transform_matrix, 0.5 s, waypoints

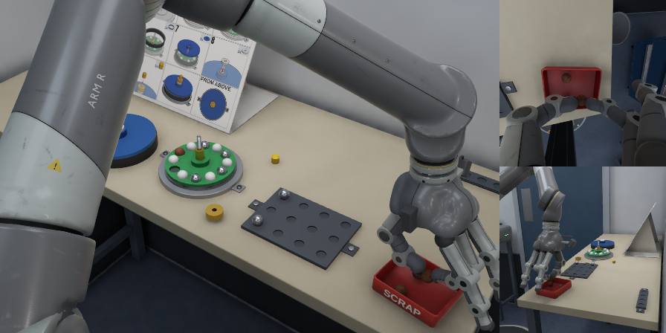R 581 -188 55, -2 -17 -98, -15 -97 18, 12, tips 0 -21 158, 30 95 176, 0 15 160, -30 99 175. Camera -36 -309 701, 64 46 -61, 58 -81 0
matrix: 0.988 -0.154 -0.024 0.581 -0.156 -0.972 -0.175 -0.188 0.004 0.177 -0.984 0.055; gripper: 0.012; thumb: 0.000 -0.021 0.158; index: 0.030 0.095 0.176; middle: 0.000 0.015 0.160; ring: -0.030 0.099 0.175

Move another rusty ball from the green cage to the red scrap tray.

matrix: 0.990 -0.141 -0.022 0.579 -0.142 -0.974 -0.175 -0.191 0.003 0.177 -0.984 0.030; gripper: 0.000; thumb: 0.000 -0.015 0.155; middle: 0.000 0.007 0.156; ring: -0.030 0.100 0.175
